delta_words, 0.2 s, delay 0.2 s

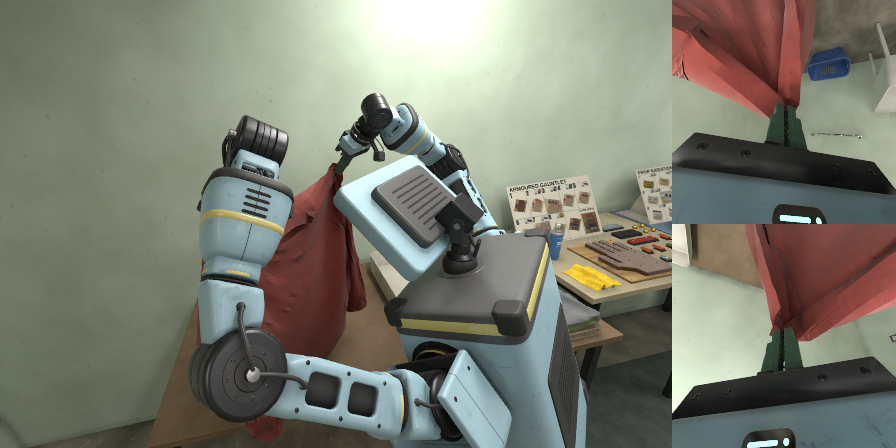R -10 238 956, -52 77 38, -59 0 -81, 4. L -244 235 548, -58 77 27, -42 0 -91, 3. Base. Camera 906, -4 40 92, 100 9 0

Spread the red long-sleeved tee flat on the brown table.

R away 17 tipaway 2 ccw 1 tipright 1 close 1 L right 13 up 1 away 9 tipaway 1 ccw 2 tipright 3 close 2 B500500500
